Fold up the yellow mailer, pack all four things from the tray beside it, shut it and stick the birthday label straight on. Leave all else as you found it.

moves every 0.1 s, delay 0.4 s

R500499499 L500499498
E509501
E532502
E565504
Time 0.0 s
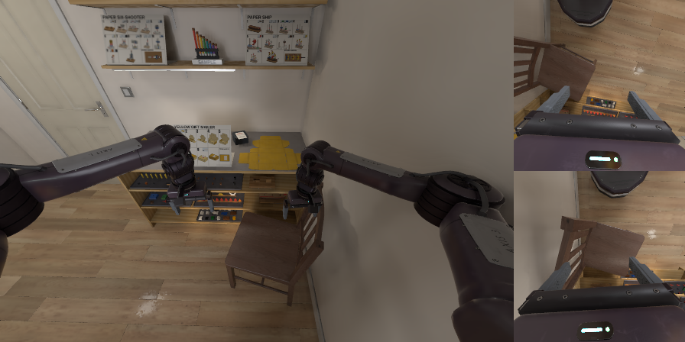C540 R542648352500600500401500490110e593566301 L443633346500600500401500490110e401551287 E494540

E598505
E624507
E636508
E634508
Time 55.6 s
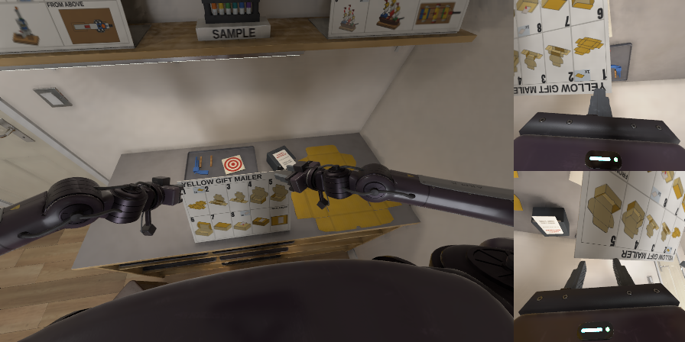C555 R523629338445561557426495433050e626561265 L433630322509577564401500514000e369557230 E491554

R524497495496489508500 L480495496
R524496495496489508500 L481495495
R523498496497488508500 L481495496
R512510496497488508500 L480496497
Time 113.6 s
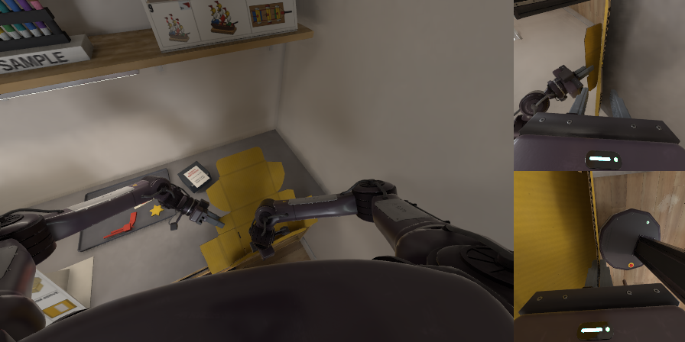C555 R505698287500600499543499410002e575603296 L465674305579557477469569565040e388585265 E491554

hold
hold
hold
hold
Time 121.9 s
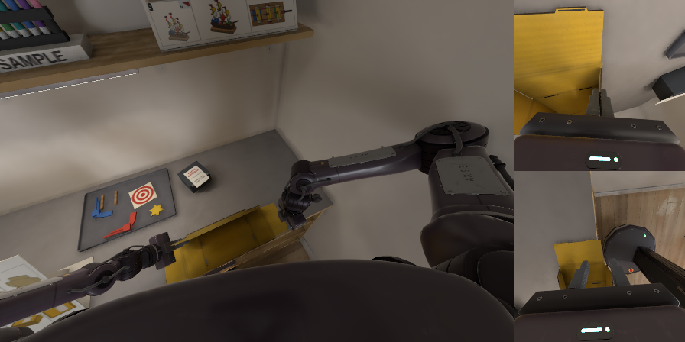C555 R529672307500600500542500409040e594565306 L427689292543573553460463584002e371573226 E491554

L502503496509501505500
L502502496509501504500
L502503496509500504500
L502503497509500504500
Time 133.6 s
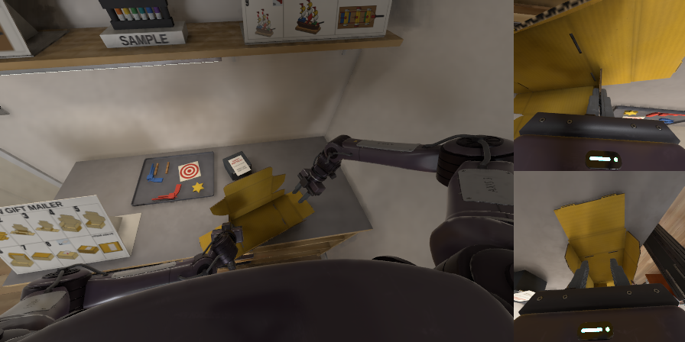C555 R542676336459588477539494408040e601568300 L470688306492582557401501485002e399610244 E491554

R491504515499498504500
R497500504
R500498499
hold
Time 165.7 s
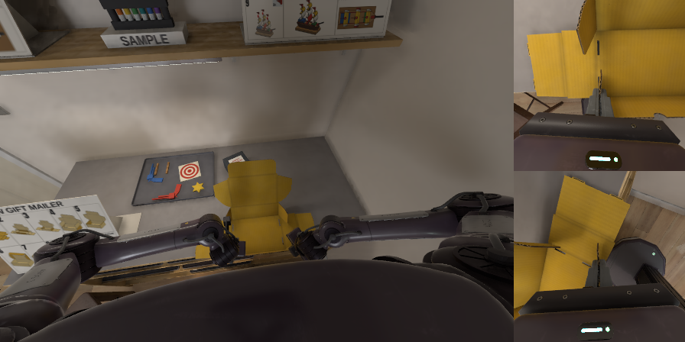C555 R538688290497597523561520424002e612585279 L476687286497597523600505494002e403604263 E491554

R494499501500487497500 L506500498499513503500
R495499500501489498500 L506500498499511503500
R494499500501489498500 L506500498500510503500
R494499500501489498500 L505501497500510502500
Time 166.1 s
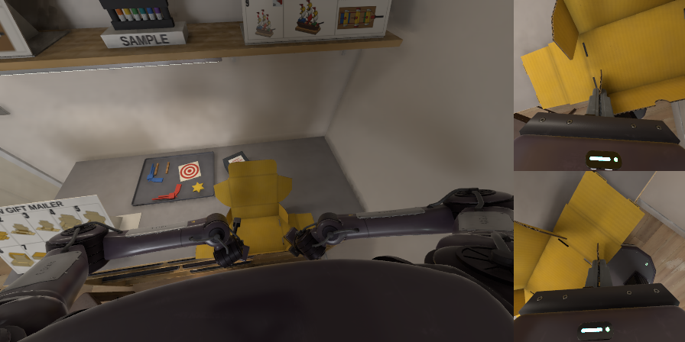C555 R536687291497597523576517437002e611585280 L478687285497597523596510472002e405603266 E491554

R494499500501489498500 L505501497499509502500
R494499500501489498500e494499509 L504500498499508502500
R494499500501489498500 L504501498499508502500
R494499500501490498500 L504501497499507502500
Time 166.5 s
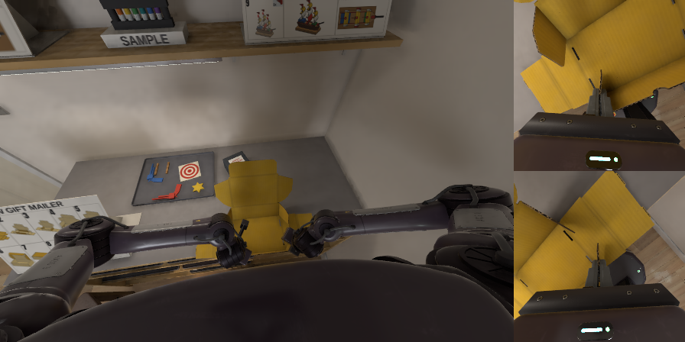C555 R535687292497597523588514454002e609586283 L480687284497597523587515452002e407602270 E491554

R496499500500493499500 L503500497499504501500
R497499499 L502500498500501501500
hold
L501500500500499500500
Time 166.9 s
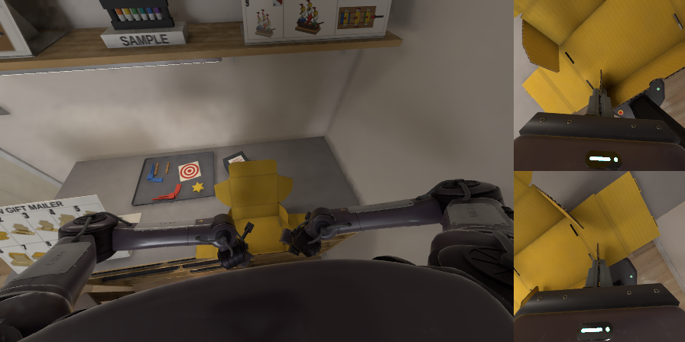C555 R533687292497597523594511467002e607585286 L481687284497597523579516441002e408601272 E491554

hold
hold
R496500499501493499500 L499500501500492499500
R494500499501486498500 L497499502501486497500
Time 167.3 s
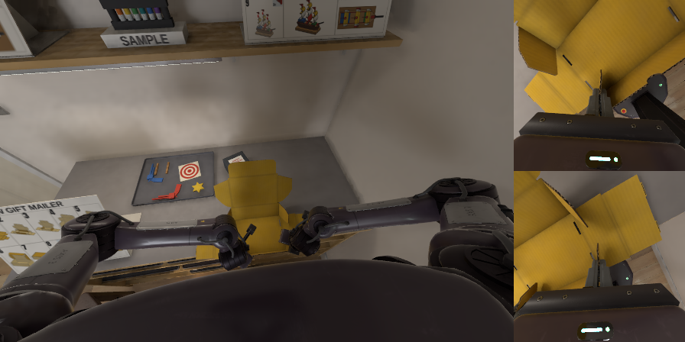C555 R533687293497597523596509473002e607585286 L481687283497597523576517438002e409601272 E491554

R493500499501484497500 L496499502500483496500
R493500499501484497500 L496499502500483496500
R493500499501483497500 L496499501500484497500
R493500499501483496500 L496500500500484497500
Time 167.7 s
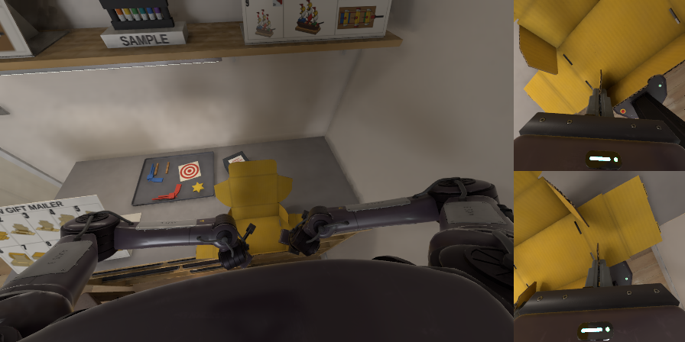C555 R532687293497597523597508478002e606585287 L481687284497597523579517441002e409601272 E491554

R493500498501483496500 L495500500500484496500
R493500498501484497500 L495499501501484496500
R494500498501484497500 L495499500501484497500
R494500498501483497500 L494499500500485497500
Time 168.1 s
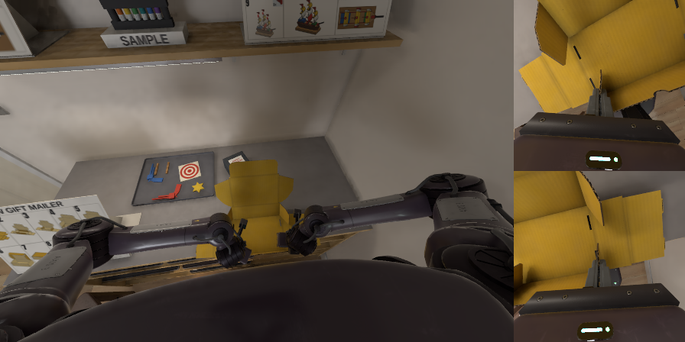C555 R530687293497597523600502506002e602586291 L479687285497597523593511465002e406603267 E491554

R494500498501483496500 L494500500500485497500
R494500498501483496500 L494500499500485497500
R495500498501483497500 L494500499500486497500
R496500497501484497500e491496510 L495500499501487497500
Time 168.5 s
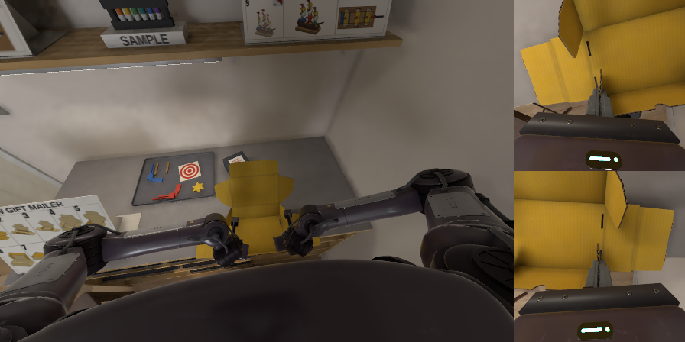C555 R527687292497597523595496530002e599586294 L477687285497597523599506488002e403604263 E491554

R496501497501483497500e490496510 L495500499501488498500
R496501497501483497500e492496508 L495500499500489498500
R497501497501484497500 L496500500500494499500
R497501496501485497500
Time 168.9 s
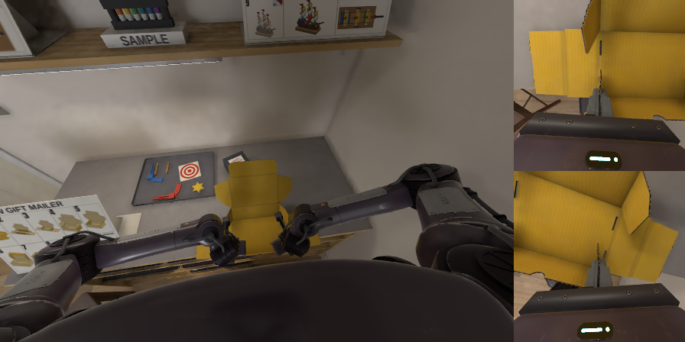C555 R525687292497597523586491551002e596586297 L475686286497597523600501508002e401605260 E491554

R497501496501485497500
R498501497501486497500
R499501498500491499500
R500500499500497500500
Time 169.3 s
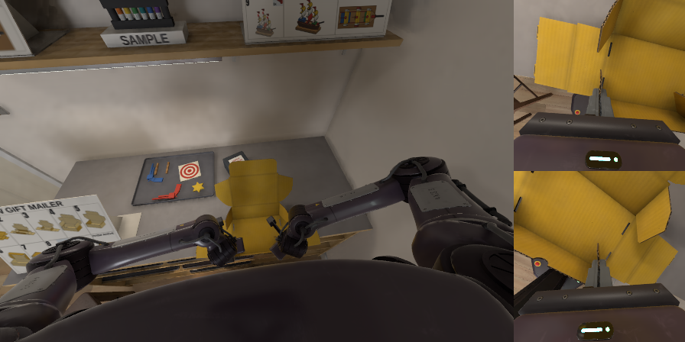C555 R523687290497597523568485572002e590585301 L474686286497597523597497524002e400605258 E491554

hold
hold
R503500500500507502500 L499500497
R505499501500515504500 L499500496
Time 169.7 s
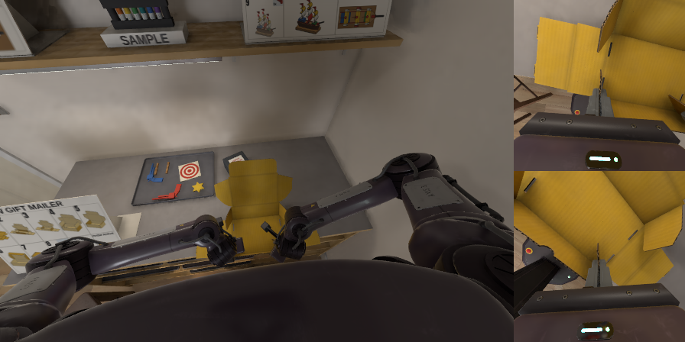C555 R522687289497597523556483581002e588584303 L474686286497597523597497524002e400605258 E491554

R506499500500517505500 L499500496
R506499500500518505500 L499500496
R506499500500518505500
R505499499499518505500 L499500497
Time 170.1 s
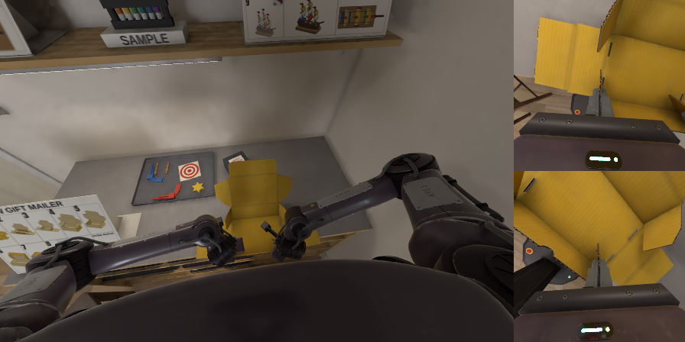C555 R522687289497597523562484577002e590585301 L474686285497597523597497524002e400605257 E491554

R506500500499518505500 L499500497
R506500499500518504500 L499500497
R507500499500518504500 L500500497
R507500499499517505500 L500500497
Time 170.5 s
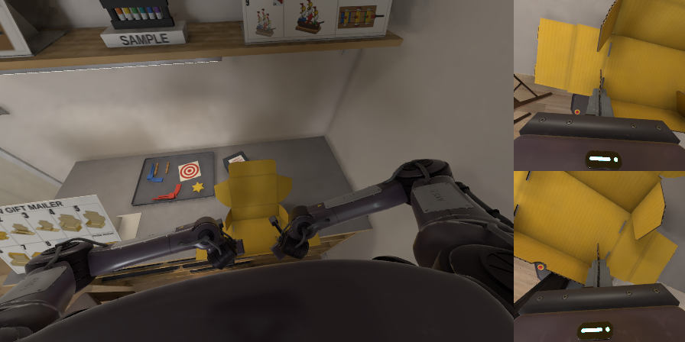C555 R525686290497597523581489558002e595586298 L474686284497597523597497524002e400605257 E491554

R506500498499517505500 L500500497
R505500497500517504500 L499500497500500500500
R503500497500511503500
L500500499
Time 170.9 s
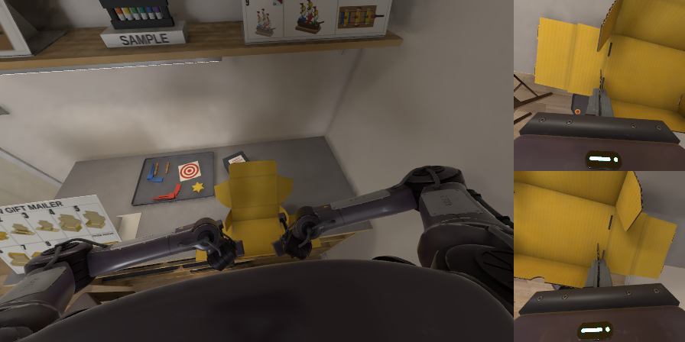C555 R527686290497597523593494537002e598586294 L474686283497597523597497523002e399605257 E491554

R500500499
hold
hold
hold
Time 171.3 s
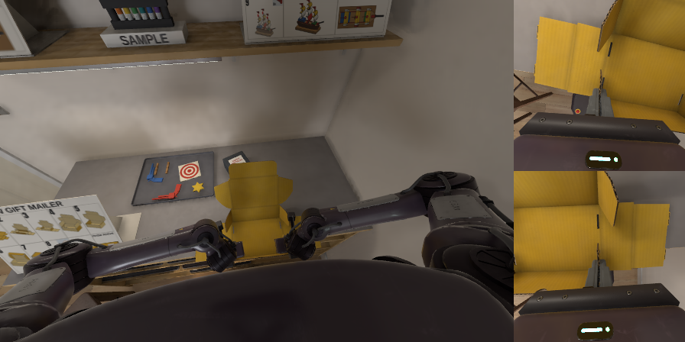C555 R529686290497597523599500515002e602586291 L474686283497597523597497523002e399605257 E491554

hold
L501500499
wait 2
R499499499500500500540 L500500499500500500540
R499499499500500500540 L500500499500500500540
R499500499500500501540 L500499500500500500540
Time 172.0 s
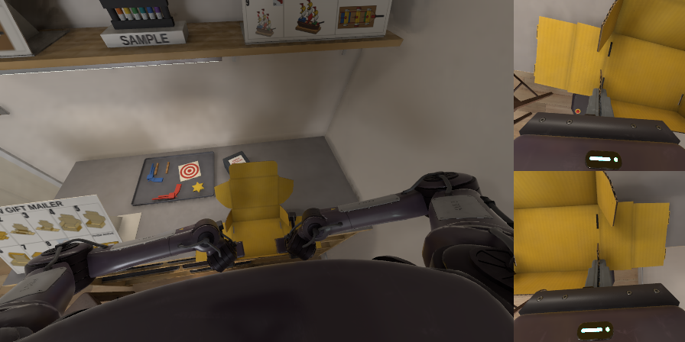C555 R529686290497597523599500515002e602586291 L474686283497597523597497523002e400605257 E491554

R500500499500500501540 L500499499500500500540
R500499500500500500538 L500500499500500501540
L500500499500500501528
hold
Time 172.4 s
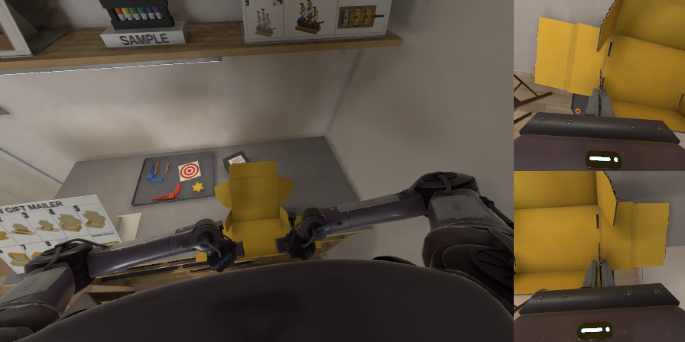C555 R529686290497597523599500515022e602586291 L474686283497597523597497523017e399605257 E491554

hold
hold
hold
hold
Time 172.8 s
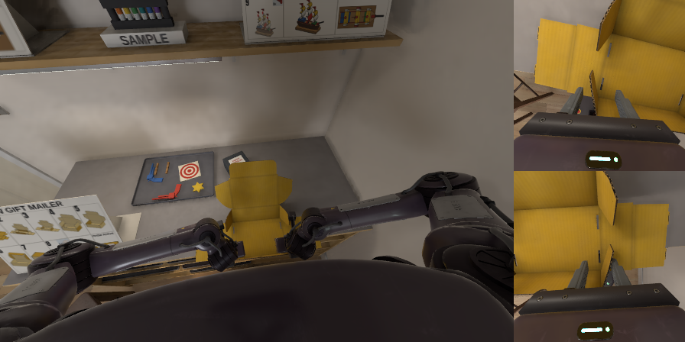C555 R529686290497597523599500515042e602586291 L474686283497597523597498523060e400606257 E491554

hold
hold
hold
R500490496 L500490496
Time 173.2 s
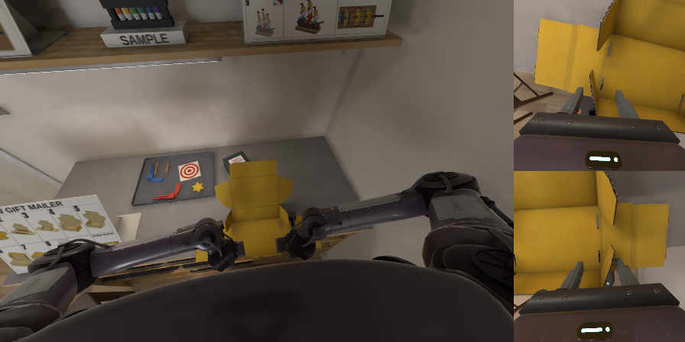C555 R529686290497597523599500515060e602586291 L474686283496597523597498523060e400606257 E491554

R500480494 L500481494
R500477494 L502478493e506503502
R500479494 L502478494501500499500e506487527
R495486500 L491486494502500501500e494475531
R489495507501500500500 L477497493503501502500e480476509
R485500509 L472503491504502502500e470478491
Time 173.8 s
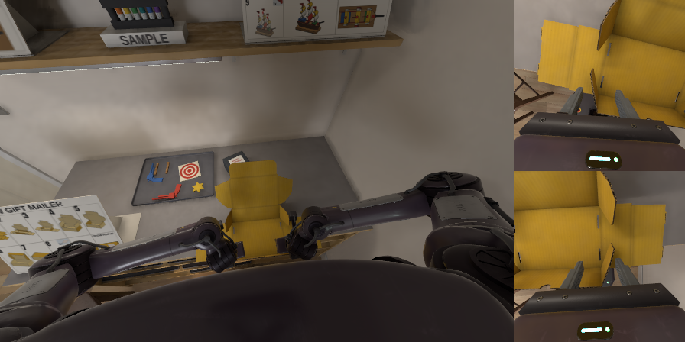C555 R529681289496597523599500515060e603585290 L474681281497597523597498523060e402607256 E491554

R484501508 L472503491505502501500
R484500507 L473501491506502501500
R485500508501500500500 L474502492505503502500
R487501509 L476502493505503501500
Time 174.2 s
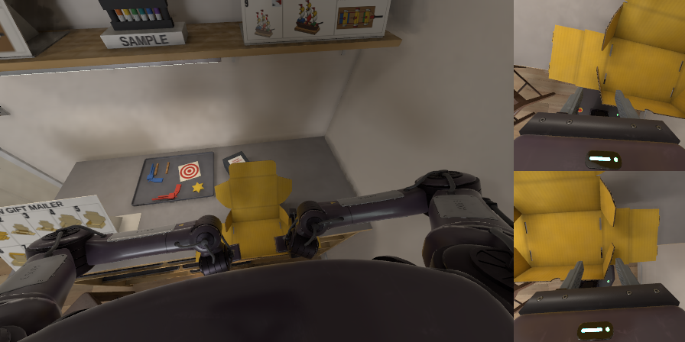C555 R526676289496597524599501515060e600586292 L470677279496597526598498522060e397600263 E491554

R488501510501500500500 L477501493505502501500e491460516
R489500509 L478501493504501501500e491473504
R490499506 L482502492503501500500e488491486
R490500504e490500506 L484502493504501500500e483506464
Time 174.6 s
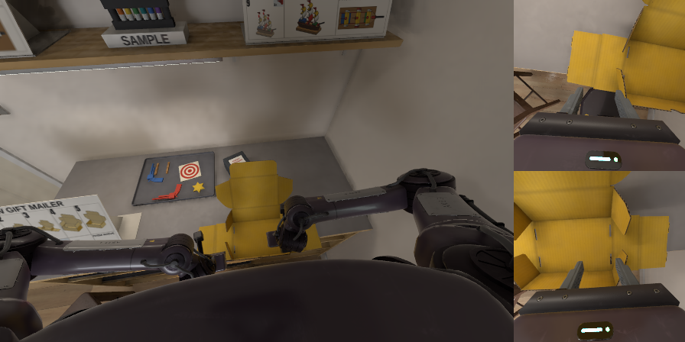C555 R520677294496597524599500515060e593590297 L458678275495594534598499517060e385581263 E491554

R493507505501500500500e494499504 L483507493506501501500e488518462
R497516504e498501500 L482515492508500502500e499523477
R501521504e501503499 L484519492508500502500e506526489
R501520506 L487520492508500501500e508524491
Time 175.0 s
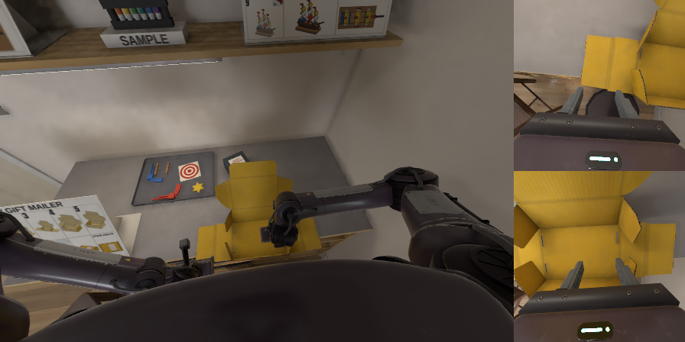C555 R514677297496597525599500515060e588591298 L449679272495592539599499515060e379576256 E491554

R501521506 L488520492508500501500e508524489
R500522504 L488520491508500501500e508522486
R499518502 L491521492506500501500e507518486
R499512501 L496521496e505513488
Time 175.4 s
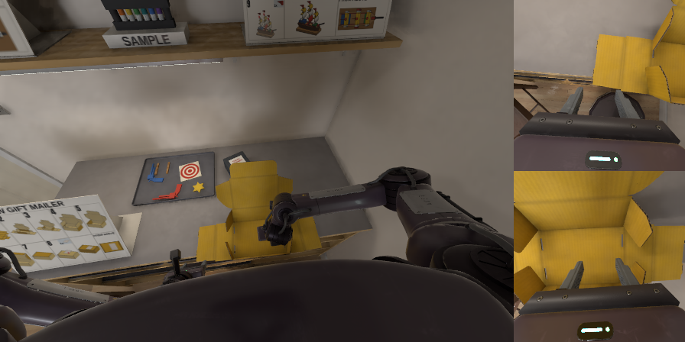C555 R513684300497597526599499515060e587593299 L441686269493587548599500515060e380586249 E491554

R501510500 L500521499501500500500e504511490
R501510500 L501520500e504510490
R500507500 L501514499e503506493
hold
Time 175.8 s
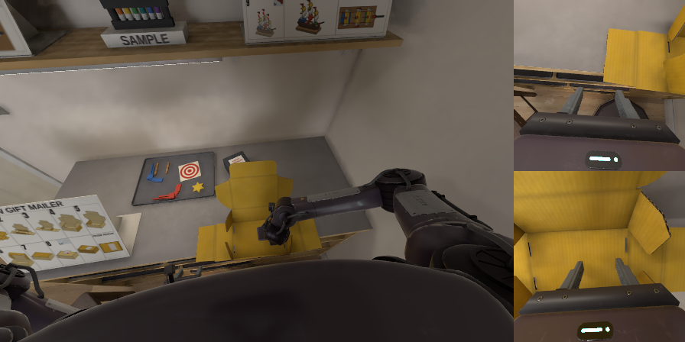C555 R513693302497597526599499515060e585594299 L436695266492582556599500515060e383594243 E491554

L501500499
hold
R501499499
hold
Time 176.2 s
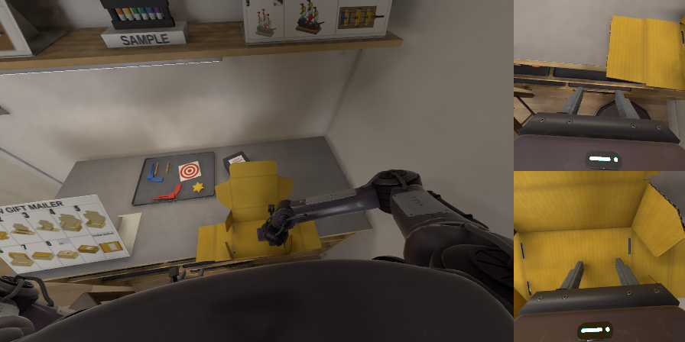C555 R513697303497597526599500515060e584595298 L436703266492582557599500515060e385597240 E491554

hold
R502499499
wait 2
R502501499500501500500 L500503507500498500500e499500497
R504503499500502500500 L499506514500497500500e499502494
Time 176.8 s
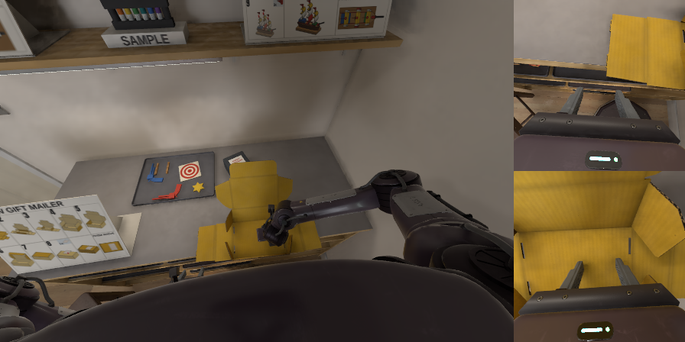C555 R513697302496597526599500515060e585595298 L436702266492582557599500515060e385597240 E491554

R505503499500503500500 L499507516500496500500e500503493
R504503499500503500500 L499506515500496500500e501503493
R503502499 L500503509e501501496
hold
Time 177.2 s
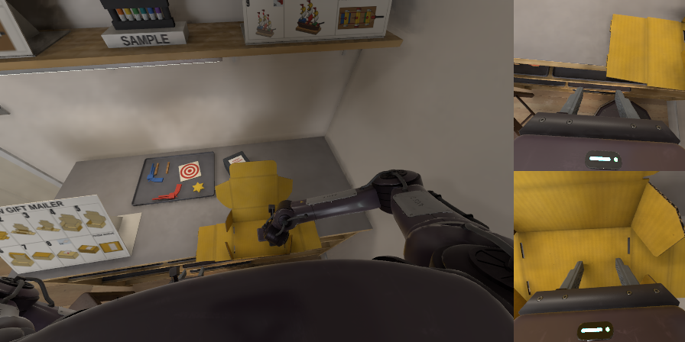C555 R513697302497597526599500514060e585595298 L436703269491582557599500517060e384597239 E491554

hold
hold
L501491499
L502482499
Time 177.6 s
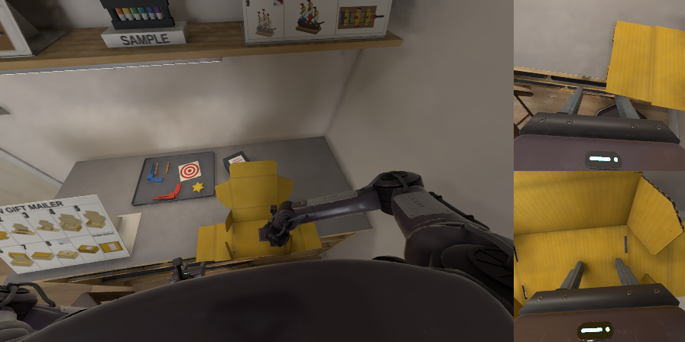C555 R515698302498597526599500511060e586595298 L435706274488582556598500521060e385598237 E491554

L502478500
L503479500
L507480500501500496500
L510481501502500493500
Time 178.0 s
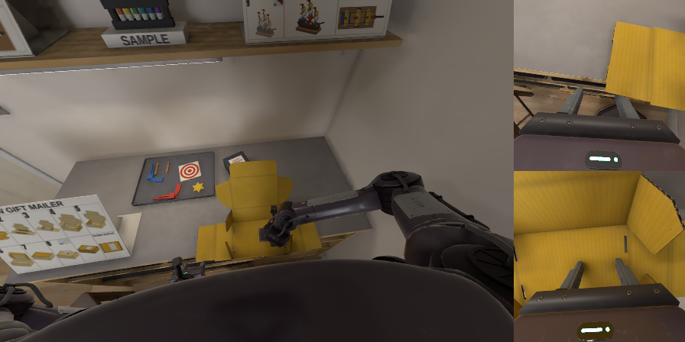C555 R515698302498597526599500511060e586595298 L436702274489582556598500521060e383596237 E491554

L512482501502500491500
L513483500502500490500
L516485501502503490500
L519487503502506489500
